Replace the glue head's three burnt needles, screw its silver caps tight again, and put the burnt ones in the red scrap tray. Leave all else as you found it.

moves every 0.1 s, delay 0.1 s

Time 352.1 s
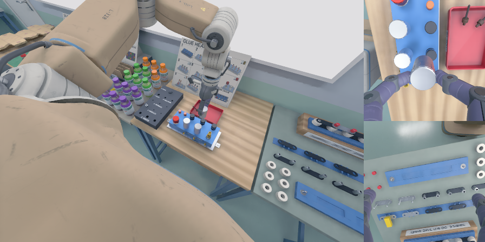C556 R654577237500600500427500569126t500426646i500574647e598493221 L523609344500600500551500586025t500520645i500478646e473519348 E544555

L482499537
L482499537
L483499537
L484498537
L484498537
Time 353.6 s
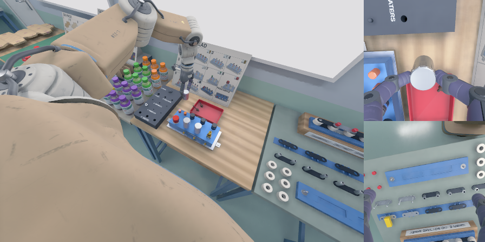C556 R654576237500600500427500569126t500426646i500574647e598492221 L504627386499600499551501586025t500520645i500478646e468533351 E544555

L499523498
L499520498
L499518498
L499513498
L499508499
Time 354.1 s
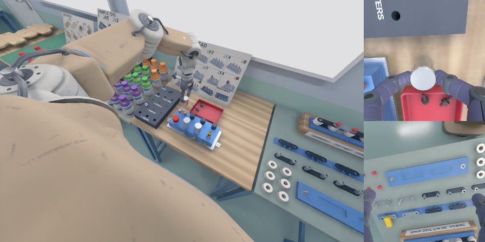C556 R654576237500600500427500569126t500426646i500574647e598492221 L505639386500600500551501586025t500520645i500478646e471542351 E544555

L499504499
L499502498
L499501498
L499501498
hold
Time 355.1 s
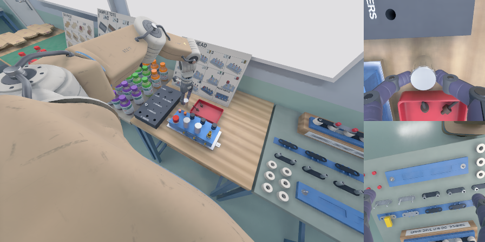C556 R654576237500600500427500569126t500426646i500574647e598492221 L505642386500600500551500586027t500521646i500477646e472544350 E544555

Lt500504500i500496500
Lt500508500i500494500
hold
Li500497500
hold
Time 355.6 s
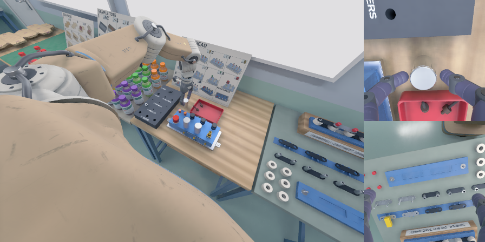C556 R654576237500600500427500569126t500426646i500574647e598492221 L505642386500600500551500586043t500530646i500470646e472544350 E544555

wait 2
L499495499
L499492499
L499489499
L499488498
L499486498
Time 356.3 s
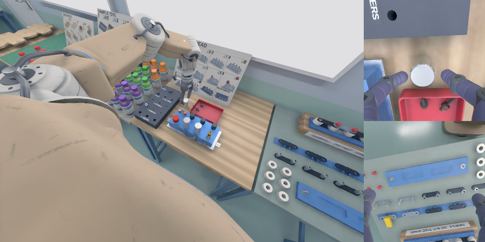C556 R654576237500600500427500569126t500426646i500574647e598492221 L505640386500600500551500586044t500531646i500470646e472543350 E544555

L499485498
L499489498
hold
hold
hold
hold
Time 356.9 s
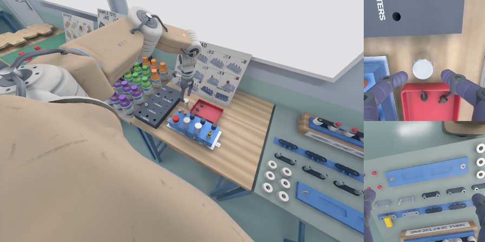C556 R654576237500600500427500569126t500426646i500574647e598492221 L505636386500600500551500586044t500531646i500470646e471539351 E544555

hold
L499498497
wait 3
L499491498t500496500i500504500
L499483498
L498477498t500496500i500504500
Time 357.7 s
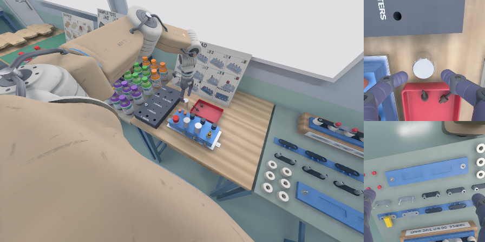C556 R654576237500600500427500569126t500426646i500574647e598492221 L505635386500600500551500586042t500530646i500471646e470539351 E544555

L498476496t500496500i500504500
L500474494t500496500i500504500
L503473490t500496500i500504500
L506475483t500496499i500506499
L508480477t500486495i500521492
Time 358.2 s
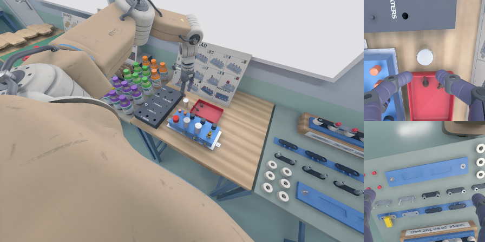C556 R654576237500600500427500569126t500426646i500574647e598492221 L506623384500600500551500586029t500523646i500477646e467531352 E544555

L510486472t500496499i500506498
L511492468t500504502i500495502
L513497465
L515499463i500493503
L516500462
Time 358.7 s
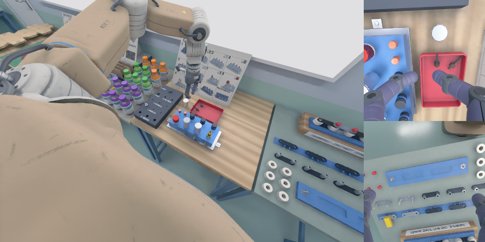C556 R654576237500600500427500569126t500426646i500574647e598492221 L512617369500600501551500586023t500521646i500481646e466527352 E544555

L515500461e514495496
L515499461e517492495
L514498463e518494494
L514498463
L514499463
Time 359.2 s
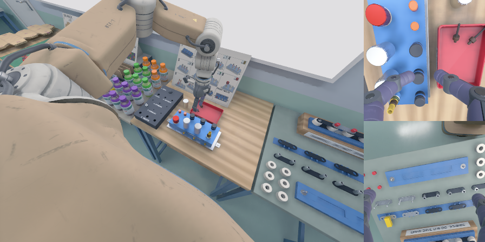C556 R654577237500600500427500569126t500426646i500574647e598492221 L520618352500600501551500586025t500521646i500479647e471526350 E544555

L513498464
L512499465
L511499468e520499491
L511500469e521494489
L510503473e520496489
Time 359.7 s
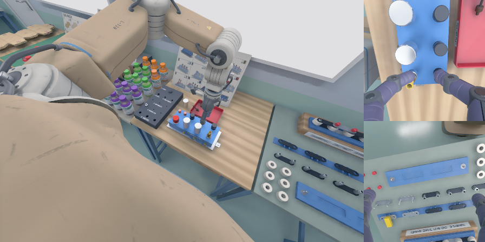C556 R654576237500600500427500569126t500426646i500574647e598492221 L527618334500600500551500586025t500521646i500479647e480526347 E544555

L509507476
L505514484
L502518491
L499520497
L498517499
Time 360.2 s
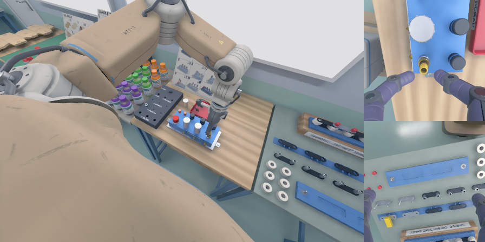C556 R654576237500600500427500569126t500426646i500574647e598492221 L531623325499600500551500586025t500521646i500479647e488528343 E544555

L498511500
hold
hold
hold
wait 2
L499499501
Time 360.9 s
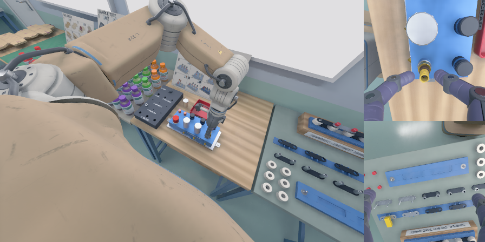C556 R654576237500600500427500569126t500426646i500574647e598492221 L531628324500600500551500586025t500521646i500479647e489531343 E544555

hold
hold
hold
L499499499t500495500i500505500
L499499498
Lt500495500i500505500
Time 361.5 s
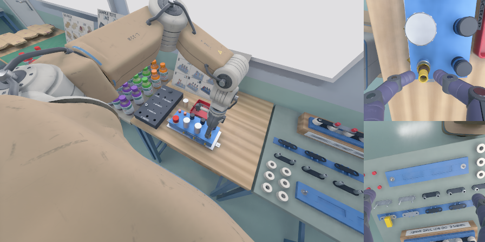C556 R654576237500600500427500569126t500426646i500574647e598492221 L532628325500600500551500586021t500519646i500481647e489531343 E544555

Lt500495500i500505500
Lt500495500i500505500
Lt500495500i500505500
Lt500498499i500504498
Lt500496497i500509496
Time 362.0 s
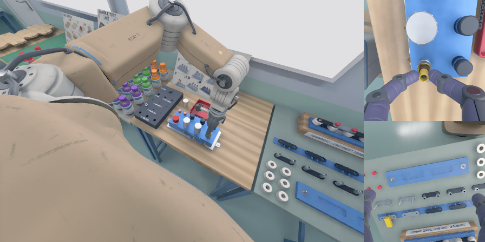C556 R654576237500600500427500569126t500426646i500574647e598492221 L532628324500600500551500586010t500513647i500486648e489531343 E544555

L499499499t500494497i500511495
Li500509496
Lt500493498
Li500509497
hold
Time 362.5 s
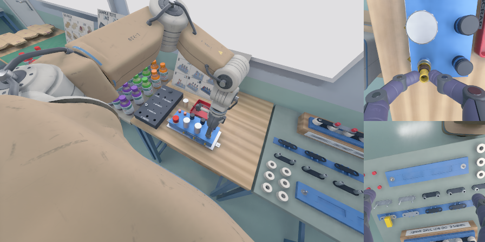C556 R654576237500600500427500569126t500426646i500574647e598492221 L532629324500600500551500586009t500513646i500487646e489531343 E544555

L498497500
L498495499
L498494499
L499493499
L499492500
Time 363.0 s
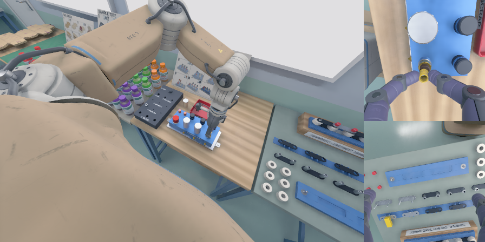C556 R654576237500600500427500569126t500426646i500574647e598492221 L531627324500600500551500586009t500512646i500487647e489531343 E544555

L499490500
L498486500t500496498i500507497
L498482501t500498499i500505498
L495480504
L491481508t500497499
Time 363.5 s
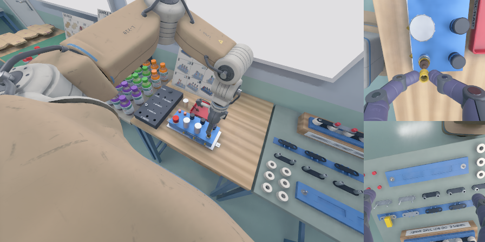C556 R654576237500600500427500569126t500426646i500574647e598492221 L531621325500600500551500586010t500513646i500487646e488527343 E544555

L485486512
L480493517
L477498520
L476499522e476497510
L474498523e474496509
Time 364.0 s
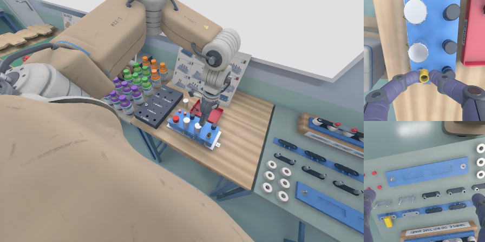C556 R654576237500600500427500569126t500426646i500574647e598492221 L523616333500600500551500586010t500513646i500487646e479524347 E544555

L473498524e472497509
L471499525
L471498526
L470499527
L471499527
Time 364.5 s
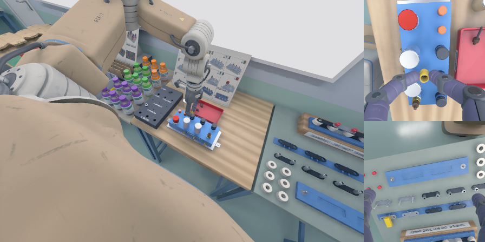C556 R654576237500600500427500569126t500426646i500574647e598492221 L509616345500600500551500586010t500513646i500487646e463522351 E544555

L469499528
L470499528
L470499527
L470499526
L471499526e479500499
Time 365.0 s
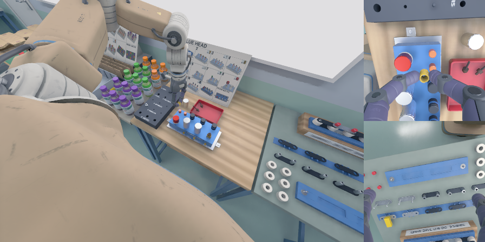C556 R654576237500600500427500569126t500426646i500574647e598492221 L494617360500600499551500586010t500513646i500487646e447524353 E544555

L472500526e483500498
L473502526e485501498
L474507524
L479513519
L484521513e497517502
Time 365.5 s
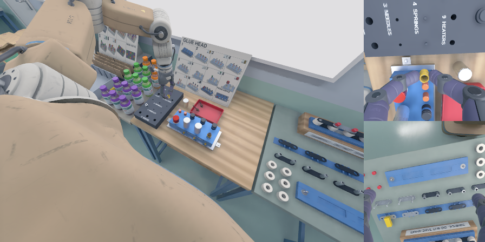C556 R654576237500600500427500569126t500426646i500574647e598492221 L480619373500600499551500586010t500513646i500487646e437525351 E544555

L490524508
L494525503
L498524500
L500522499t500495498i500506498
Re502501500 L500520499t500496499i500504499e505516501
